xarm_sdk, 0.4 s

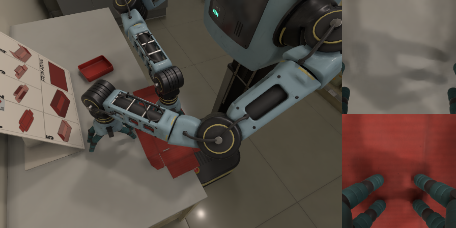R 317 41 17, 0 -1 -100, -100 1 0, 35, tips 19 -26 131, 19 26 131, -19 26 131, -19 -25 131. L 529 39 34, 9 0 -100, -100 3 -9, 112, tips 19 72 127, 19 -72 128, -19 -72 128, -19 72 128. Base. Camera 483 385 633, -26 -49 -83, -90 43 3
right.set_servo_cartesian([317.2, 41.4, 17.0, 180.0, -0.4, -90.3])
right.set_gripper_position(269)
right.move_thumb(18.6, -25.8, 131.3)
right.move_index(18.6, 25.7, 131.1)
right.move_middle(-18.6, 25.7, 131.2)
right.move_ring(-18.6, -25.5, 131.2)
left.set_servo_cartesian([529.1, 38.9, 34.3, -174.7, 0.0, -91.7])
left.set_gripper_position(850)
left.move_thumb(18.5, 72.2, 127.5)
left.move_index(18.6, -72.1, 127.6)
left.move_middle(-18.6, -72.3, 127.9)
left.move_ring(-18.6, 72.3, 127.9)
base.move(0.0, 0.0, 0.0)

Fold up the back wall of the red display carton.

right.set_servo_cartesian([314.0, 40.2, 11.5, 191.6, -0.5, -90.3])
right.set_gripper_position(274)
right.move_thumb(18.6, -26.2, 131.5)
right.move_index(18.6, 26.5, 131.3)
right.move_middle(-18.6, 25.8, 131.3)
right.move_ring(-18.6, -25.9, 131.2)
left.set_servo_cartesian([525.1, 38.9, 26.6, -174.8, 0.1, -90.3])
left.move_index(18.6, -72.2, 127.6)
left.move_middle(-18.6, -71.5, 127.4)
left.move_ring(-18.6, 71.5, 127.4)
base.move(-0.1, 0.0, 0.0)
